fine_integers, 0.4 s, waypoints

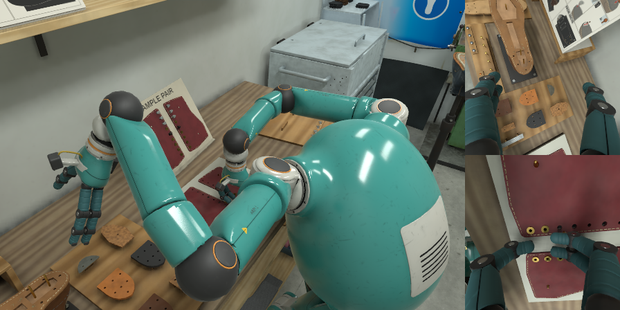R 283 176 851, 0 0 -100, 96 27 0, 22, tips 0 -20 130, 12 19 131, -12 19 131. L 244 625 1129, 20 54 -82, 98 -7 19, 126, tips 0 75 145, 12 -74 147, -12 -74 147. Base. Camera -338 676 1611, 64 -50 -58, -62 -79 0
28324,17602,85060,-18928,-25056,59,2231,0,-2037,12950,1151,1909,13098,-1152,1899,13070,24385,62537,112927,-19739,-19479,-7881,12610,0,7513,14545,1152,-7407,14654,-1151,-7407,14654,0,0,0

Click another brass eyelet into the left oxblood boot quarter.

28374,17576,86256,-18933,-25052,64,2194,0,-2060,12976,1151,1895,13060,-1151,1869,13053,24379,62539,112932,-19756,-19475,-7895,12610,0,7513,14545,1151,-7407,14654,-1151,-7407,14654,-4,13,2
